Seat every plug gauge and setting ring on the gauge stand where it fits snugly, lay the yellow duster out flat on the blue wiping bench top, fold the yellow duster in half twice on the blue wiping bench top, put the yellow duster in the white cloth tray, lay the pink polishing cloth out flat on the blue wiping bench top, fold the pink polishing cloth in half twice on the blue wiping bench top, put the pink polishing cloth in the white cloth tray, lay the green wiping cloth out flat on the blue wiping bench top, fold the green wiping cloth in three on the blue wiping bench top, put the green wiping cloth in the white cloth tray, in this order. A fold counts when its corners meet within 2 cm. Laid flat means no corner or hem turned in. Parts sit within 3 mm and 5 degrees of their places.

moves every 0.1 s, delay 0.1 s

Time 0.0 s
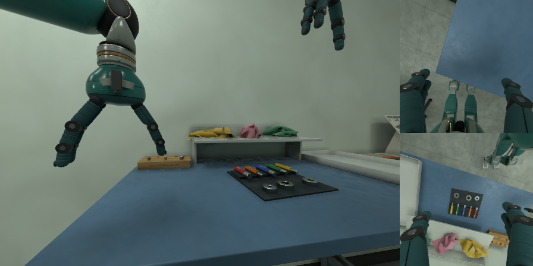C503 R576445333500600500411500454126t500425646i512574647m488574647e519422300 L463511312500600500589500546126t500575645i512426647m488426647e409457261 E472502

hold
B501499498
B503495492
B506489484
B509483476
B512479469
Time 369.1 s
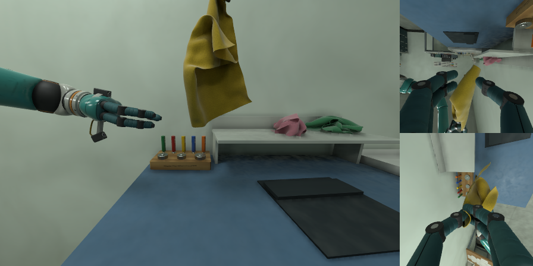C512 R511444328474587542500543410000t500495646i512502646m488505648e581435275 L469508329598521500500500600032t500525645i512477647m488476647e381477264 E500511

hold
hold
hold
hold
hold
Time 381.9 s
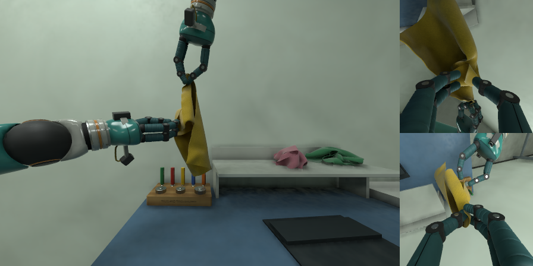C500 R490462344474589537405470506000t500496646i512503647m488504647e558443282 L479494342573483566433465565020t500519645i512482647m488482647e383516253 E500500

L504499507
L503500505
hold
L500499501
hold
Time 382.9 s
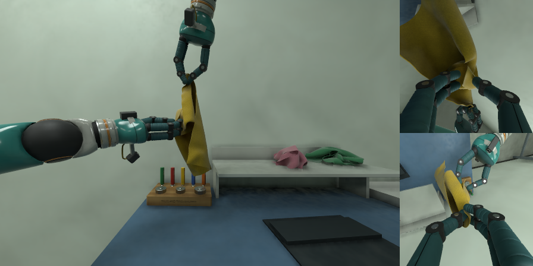C500 R490462344474589537405470506000t500496646i512503647m488504647e558443282 L480494345573483566433465565020t500519645i512482647m488482647e384515255 E500500

hold
hold
hold
Lt500497501i500505500m500505500
Lt500496501i500506500m500506500
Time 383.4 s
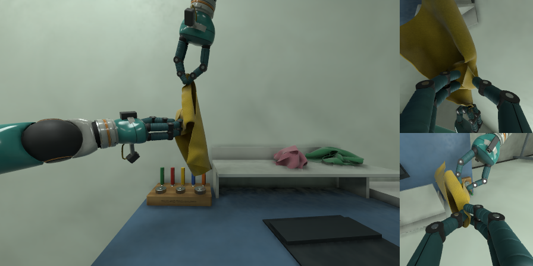C500 R490462344474589537405470506000t500496646i512503647m488504647e558443282 L480494345573483566433465565019t500519645i512483647m488482647e384515255 E500500

Lt500495500i500506499m500506499
Lt500494500i500506500m500506500
Lt500494500i500506500m500506500
Lt500495500i500505500m500505500
Lt500494500i500506500m500506500
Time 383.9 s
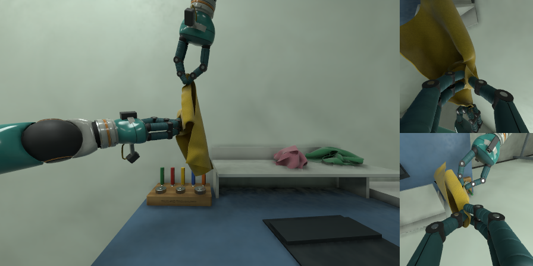C500 R490462344474589537405470506000t500496646i512503647m488504647e558443282 L480494345573483566433465565003t500511646i512491647m488491647e384515255 E500500

Lt500494500i500506500m500506500
Lt500494500i500506500m500506500
Lt500493499i500506499m500506499
Lt500493497i500506497m500506497
Lt500487494i500511495m500511495
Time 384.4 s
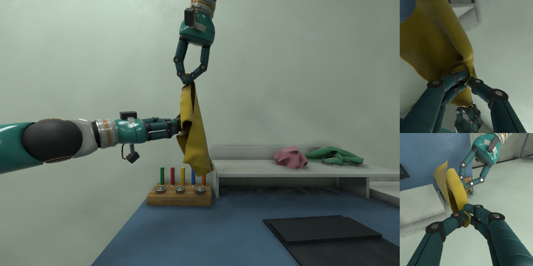C500 R490462344474589537405470506000t500496646i512503647m488504647e558443282 L480494345573483566433465565000t500507647i512494648m488495648e384515255 E500500

Lt500481490i500516492m500515492
Lm500515493
hold
hold
hold
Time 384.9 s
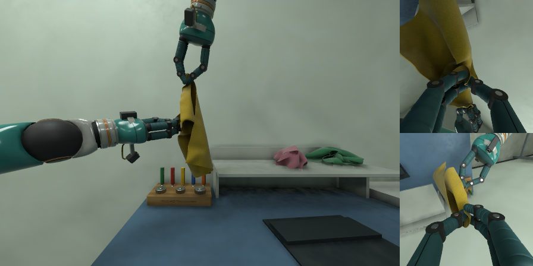C500 R490462344474589537405470506000t500496646i512503647m488504647e558443282 L480494345573483566433465565000t500506647i512495648m488497647e384515255 E500500

hold
hold
hold
hold
hold
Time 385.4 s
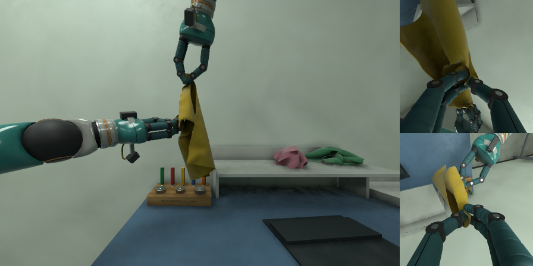C500 R490462344474589537405470506000t500496646i512503647m488504647e558443282 L480494345573483566433465565000t500506647i512495648m488497647e384515255 E500500

hold
hold
hold
hold
hold
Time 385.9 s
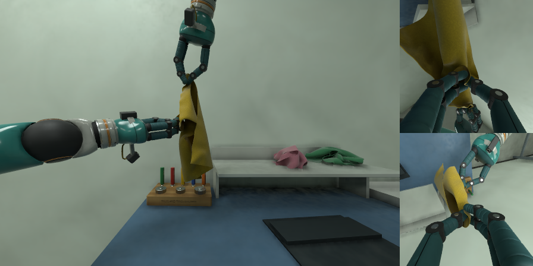C500 R490462344474589537405470506000t500496646i512503647m488504647e558443282 L480494345573483566433465565000t500506647i512495648m488497647e384515255 E500500

hold
hold
hold
hold
hold
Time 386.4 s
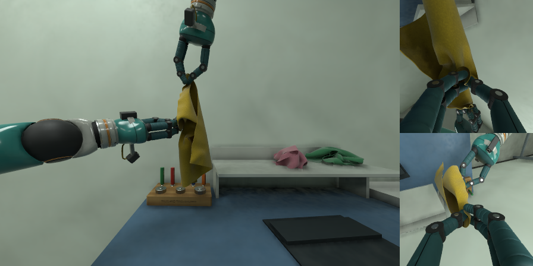C500 R490462344474589537405470506000t500496646i512503647m488504647e558443282 L480494345573483566433465565000t500506647i512495648m488497647e384515255 E500500

hold
hold
hold
hold
hold
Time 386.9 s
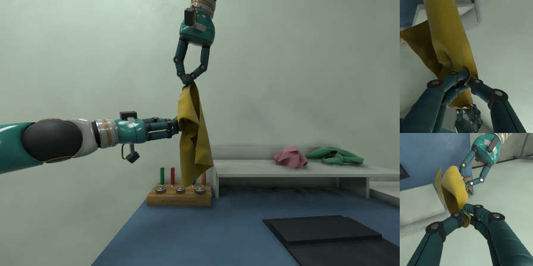C500 R490462344474589537405470506000t500496646i512503647m488504647e558443282 L480494345573483566433465565000t500506647i512495648m488497647e384515255 E500500

hold
hold
R502501500500498499500 L499499499499502501500
R503501499501495498500 L497498499497504502500
R505501498502492497500 L495497498496506503500
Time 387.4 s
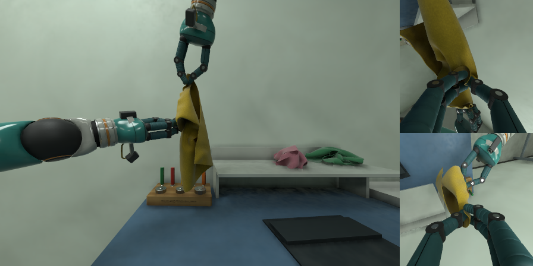C500 R491462344474590536404471503000t500496646i512503647m488504647e558443282 L480493344575485565435466568000t500506647i512495648m488497647e382511255 E500500

R506502497503490496500 L493496497495507504500
R506502496503489495500 L493495497495508505500
R506501496503489495500 L493495497494509505500
R506501497503489495500 L493496497494509505500
R506502497503488494500 L493496497494508506500
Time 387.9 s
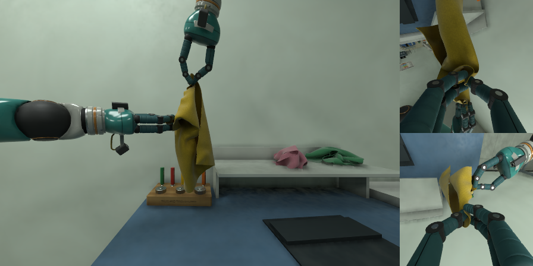C500 R494463343475590536403479484000t500496646i512503647m488504647e562444282 L477492343584496555447468578000t500506647i512495648m488498647e377496256 E500500

R507502497503488494500 L493495498494508506500
R507502497503489495500 L493495498495508505500
R507502497503489495500 L493495498495508505500
R506502496503488495500 L494495497494508505500
R507501497503488495500 L494494497495508506500
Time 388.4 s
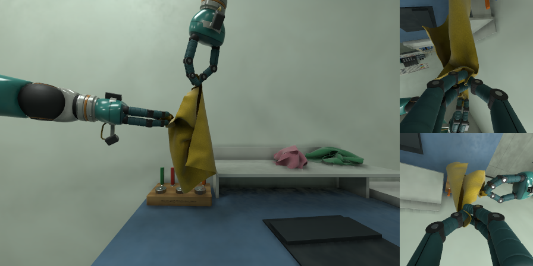C500 R497464341476590536408490463000t500496646i512502647m488505647e566444282 L473489341590509542462472588000t500506647i512495648m488498647e376479257 E500500

R507501497502489495500 L495495497496507506500
R507502497502489495500 L496495497496506506500
R508503497502489495500 L497495497496506506500
R508504497502488495500 L497495497497506506500
R508505496501488495500 L497495497497505506500
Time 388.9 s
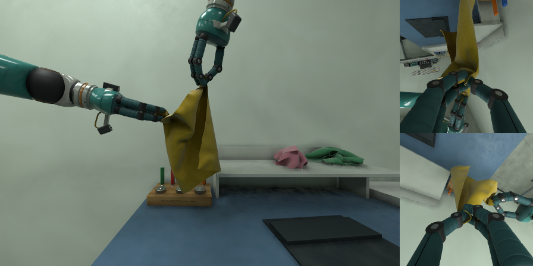C500 R502465339477591535419502442000t500496646i512502647m488505647e571445282 L471487339593523528478476594000t500506646i512495648m488498647e378468258 E500500

R508505496501488494500 L498495497497505506500
R509504496501489494500 L498494496498505506500
R509503496501489495500 L498493496498505506500
R509502496501488495500 L498494496498505506500
R509502497502488495500 L499493497498504506500
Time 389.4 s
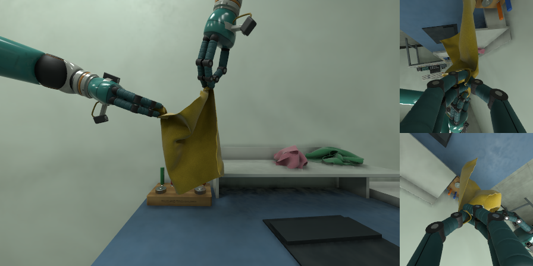C500 R506467337478592532432510427000t500496646i512502647m488505647e574446282 L469484337592533519488478597000t500506646i512495648m488498647e380463259 E500500

R508503496502489495500 L499494498498504507500
R508503496501489494500 L499494498498504507500
R509503496501488494500 L499494497498503507500
R509504496501488495500 L500494496499502507500e506485500
R509505495501488495500 L500493495500501508500
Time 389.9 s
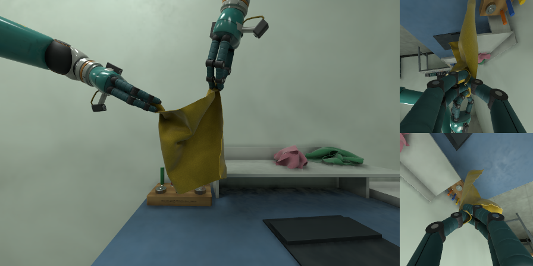C500 R511469335481593531451518415000t500496646i512502646m488505647e578447281 L469481335588545512496481598000t500506646i512495648m488498647e384457261 E500500

R510505495500488495500 L500493495500500509500
R510505495500488495500 L499494495501500509500
R510503495500488495500 L499493495501499509500
R510503494500488495500 L499492495501498510500
R510504495500488495500 L500492495502498510500
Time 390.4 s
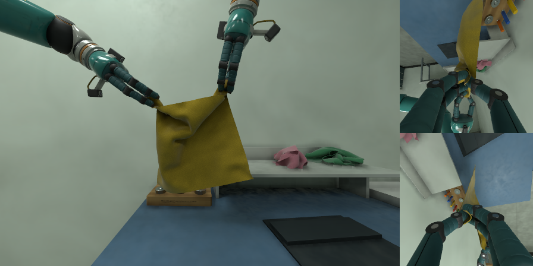C500 R516471332483595527475522406000t500496646i512501646m488505647e583449280 L468478332578561513499480598000t500506646i512495648m488498647e386448259 E500500

R511505496501489495500 L501493495502498510500
R510505496500489495500 L501494495502498510500
R509504495500488495500 L500494496502498510500
R507503496500490497500 L500495496501498508500
R505502498500494498500 L500497497501499506500
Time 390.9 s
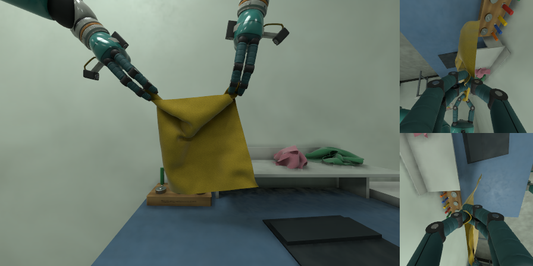C500 R521474330486596525496524403000t500496646i512501646m488505647e586450279 L468475330567572518499476597000t500506646i512495648m488497647e388442257 E500500

R503501499500497498500
L499499500
hold
hold
hold
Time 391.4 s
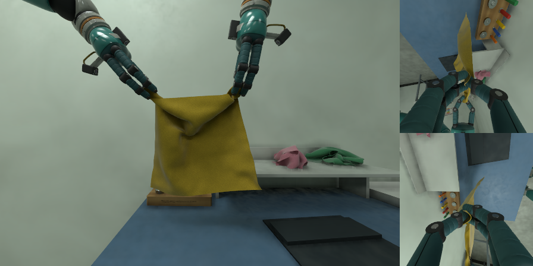C500 R522474329486596524500524403000t500496646i512501646m488505647e587450279 L468474329564574519500476597000t500506646i512495648m488497647e389440257 E500500

hold
hold
hold
hold
hold
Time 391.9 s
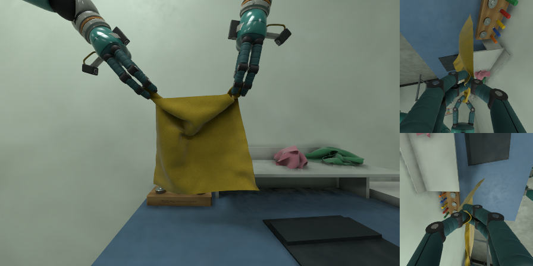C500 R522474329486596524500524403000t500496646i512501646m488505647e587450279 L468474329564574519500476597000t500506646i512495648m488497647e389440257 E500500

hold
hold
hold
hold
hold
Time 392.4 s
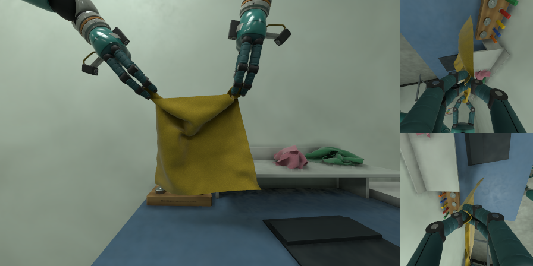C500 R522474329486596524500524403000t500496646i512501646m488505647e587450279 L468474329564574519500476597000t500506646i512495648m488497647e389440257 E500500

hold
hold
hold
hold
hold
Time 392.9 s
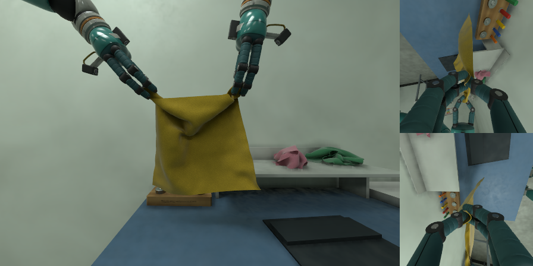C500 R522474329486596524500524403000t500496646i512501646m488505647e587450279 L468474329564574519500476597000t500506646i512495648m488497647e389440257 E500500

hold
hold
hold
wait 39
R500501499
R500502496500501500500 L500501499499501501500
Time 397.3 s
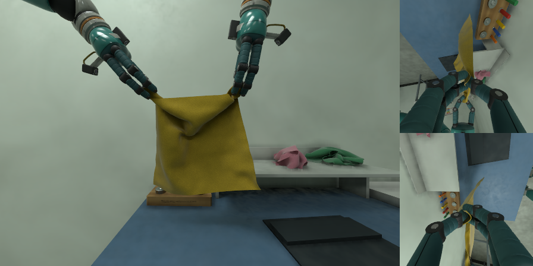C500 R522474329486596524500524403000t500496646i512501646m488505647e587450279 L468474329564574519500476597000t500506646i512495648m488497647e389440257 E500500

R500503493499502500500 L499502497499502502500
R501504490498503499500 L497504495499503503500
R501505487497504499500 L496505494498503503500
R501505485497505499500 L496505494498504503500
R501504485497505499500e506493494 L497505495498504503500
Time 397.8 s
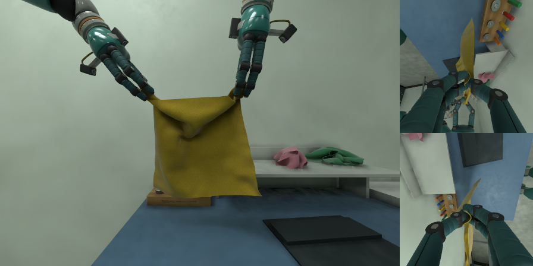C500 R523476324489597522495521402000t500496646i512501646m488505647e589450279 L467476327562577514505478597000t500506646i512495648m488497647e389440257 E500500

R501505485498504499500 L497504495498504503500
R501504484498504499500 L497504494498504503500
R501505485497504499500 L497505495498504503500
R501503485497505499500 L497505495498503503500
R501503486497505499500 L496505495498503504500
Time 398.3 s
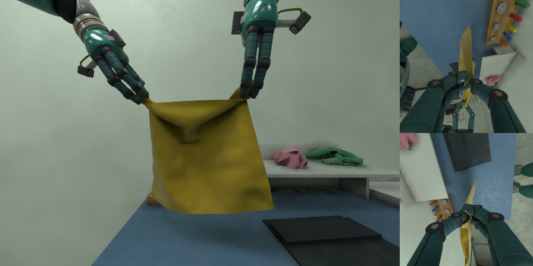C500 R523479315492598518486517402000t500496646i512502646m488505647e592448276 L465479324558581506514483598000t500506646i512495648m488497647e390440258 E500500

R501503485497504498500 L496504495498504504500
R501505485497504498500 L496504496498504503500
R501505485497505499500 L496505496498504503500
R501505485497505499500 L495506495498504503500
R501505486497504499500e503493495 L495506495499503503500
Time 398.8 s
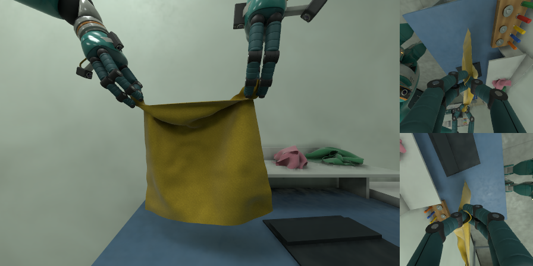C500 R523481307496599514478513403000t500496646i512502646m488505647e593448276 L463482321554584499522487597000t500506646i512495648m488497647e391440259 E500500

R502505488498504498500 L495505496499503503500
R502504491498503498500e503491495 L495504497499502503500
R503503495 L496503499499501502500e501498500
hold
hold
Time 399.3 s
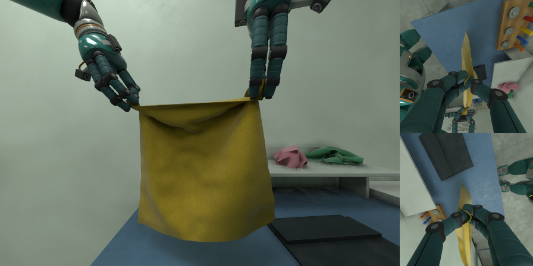C500 R526485302498599512473511404000t500496646i512502647m488505647e595447271 L465486319551586495527490596000t500505646i512494648m488497647e393442261 E500500

hold
hold
hold
hold
hold
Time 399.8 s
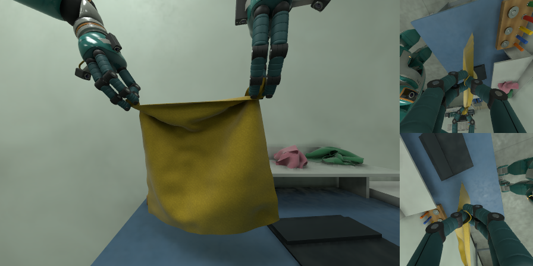C500 R524482303497599512475511404000t500496646i512502647m488505647e594444274 L462483319551586496526489596000t500505646i512494648m488497647e392439259 E500500

hold
hold
hold
hold
hold
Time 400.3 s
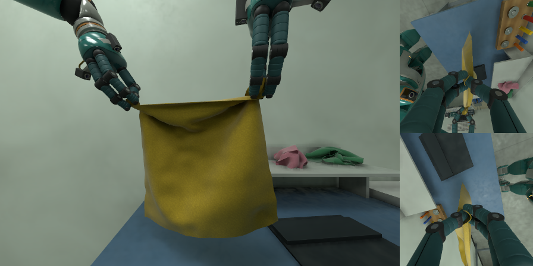C500 R524482303497599512475511404000t500496646i512502647m488505647e594444274 L462483319551586496526489596000t500506646i512494648m488497647e392439259 E500500

hold
hold
hold
hold
hold
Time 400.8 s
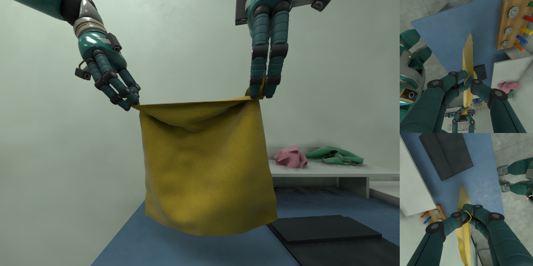C500 R524482303497599512475511404000t500496646i512502647m488505647e594444274 L462483319551586496526489596000t500506646i512494648m488497647e392439259 E500500

hold
hold
hold
hold
hold
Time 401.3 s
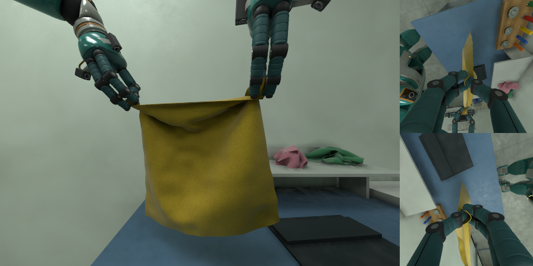C500 R524482303497599512475511404000t500496646i512502647m488505647e594444274 L462483319551586496526489596000t500506646i512494648m488497647e392439259 E500500

hold
hold
E500503
E500522
E500551
E500582
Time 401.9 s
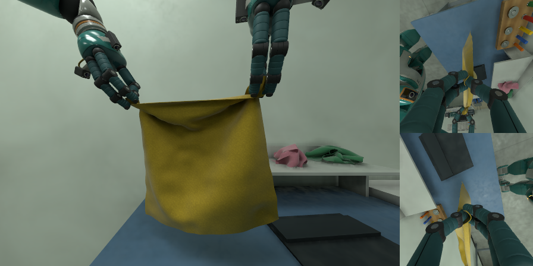C500 R526485301498599512473511404000t500496646i512502647m488505647e595447271 L465485319551586495527489596000t500506646i512494648m488497647e393442260 E500501

E500600
E500599
E500576
hold
hold
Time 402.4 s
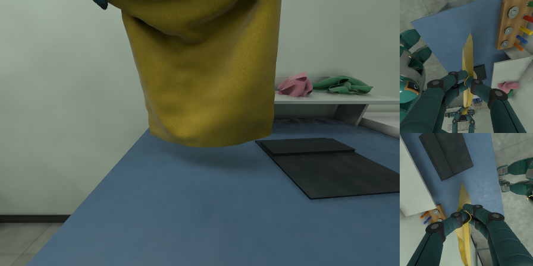C525 R529470307498599512474511404000t500496646i512502647m488505647e598432277 L467471324551586495526489596000t500506646i512494648m488497647e396427265 E500527

hold
hold
hold
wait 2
R502501503 L497500502500499501500
R502502506500499500500 L498501504500498501500
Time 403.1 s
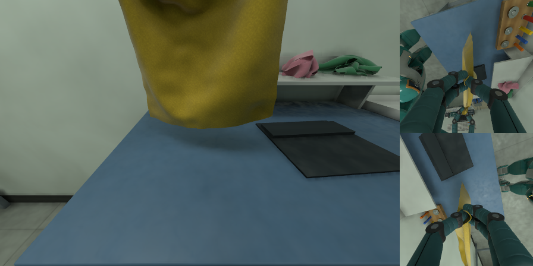C532 R525470303498599512473511404000t500496646i512502647m488505647e595432272 L464471320551586495527490596000t500506646i512494648m488497647e393427261 E500531

R502503512499497500500 L498502506500496501500
R502503519499495500500 L498502508500495501500
R502504524499494500500 L498502510499494502500
R502505527499493500500 L499502511499493502500
R501505528500492500500 L500502511500492502500
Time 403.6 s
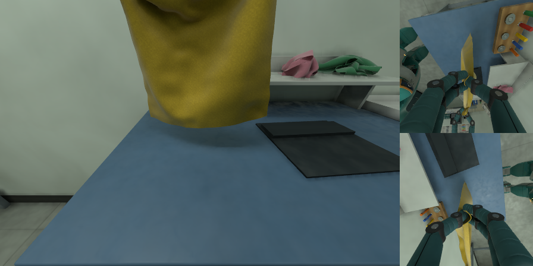C532 R525472311496599510481509402000t500496646i512502646m488505647e593434274 L464472323549587498519491598000t500506646i512494648m488497647e394427262 E500531

R501504527500492500500 L500503511500492502500
R502504527500493500500 L500504512499492502500
R503504528499494500500 L500505513499493501500
R502505528499494500500 L500505515500494501500
R501506528500495500500 L500505516500495501500
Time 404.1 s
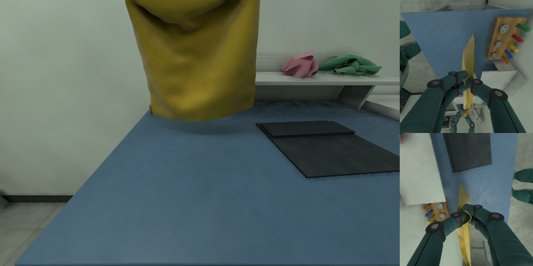C532 R526474325494600507493507400000t500496646i512502646m488505647e587438278 L464474330547588503506493600000t500506646i512494648m488498647e397427264 E500531

R501507527501496500500 L500505518500496501500
R501507527 L499506521
R501507528500499500500 L500508523500499501500
R500507528500499500500 L501508525
R501506526 L501507523
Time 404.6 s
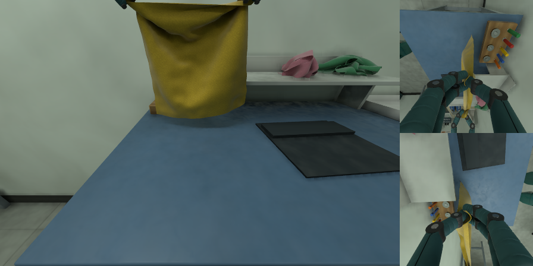C532 R526478341493600506498506400000t500496646i512501646m488505647e576441283 L465478342545589505502493600000t500505646i512494648m488498647e405431272 E500531

R502505522 L501505519
R501504515 L500503512
R501503509501500499500 L499502508
R501502504
hold
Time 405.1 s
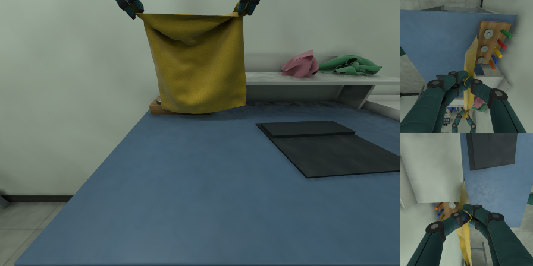C532 R526479348493600507499507400000t500496646i512501646m488505647e570442284 L465480348545589505502493600000t500505646i512494648m488498647e411434276 E500531

hold
hold
hold
hold
hold
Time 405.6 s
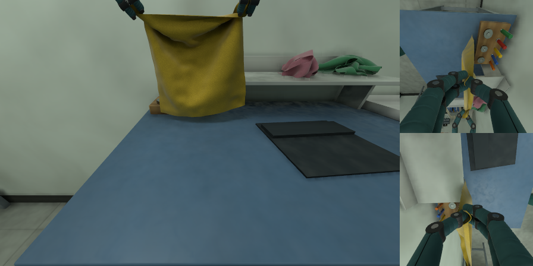C532 R526480348493600507499507400000t500496646i512501646m488505647e570442284 L465480349545589506502493600000t500505646i512494648m488498647e411434276 E500531

hold
hold
R500502498 L499502499
R500504496 L499505497
R500509492 L499510493501500500500
